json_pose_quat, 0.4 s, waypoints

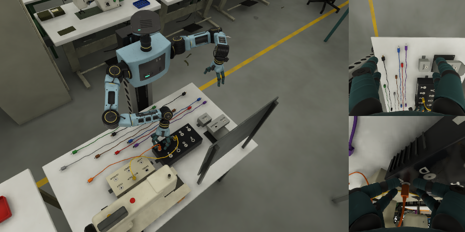R 490 -207 84, 34 -42 -84, 66 74 -10, 20, tips 19 -19 109, 19 18 108, -19 28 131, -19 -28 131. L 372 310 276, 0 0 -100, 100 0 0, 112, tips 19 66 131, 19 -66 131, -19 -66 131, -19 66 131. Base. Camera 969 -558 1306, -41 38 -83, 61 79 6
{"right": {"position": [0.490, -0.207, 0.084], "rotation": [0.241, 0.330, 0.901, -0.143], "gripper": 0.020, "thumb": [0.019, -0.019, 0.109], "index": [0.019, 0.018, 0.108], "middle": [-0.019, 0.028, 0.131], "ring": [-0.019, -0.028, 0.131]}, "left": {"position": [0.372, 0.310, 0.276], "rotation": [0.000, -0.707, -0.707, 0.002], "gripper": 0.112, "thumb": [0.019, 0.066, 0.131], "index": [0.019, -0.066, 0.131], "middle": [-0.019, -0.066, 0.131], "ring": [-0.019, 0.066, 0.131]}, "base": [0.000, 0.000, 0.000]}

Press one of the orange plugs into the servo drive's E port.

{"right": {"position": [0.488, -0.209, 0.103], "rotation": [0.257, 0.328, 0.904, -0.100], "gripper": 0.021, "index": [0.019, 0.018, 0.109], "middle": [-0.019, 0.028, 0.130], "ring": [-0.019, -0.029, 0.131]}, "left": {"position": [0.372, 0.309, 0.276]}}
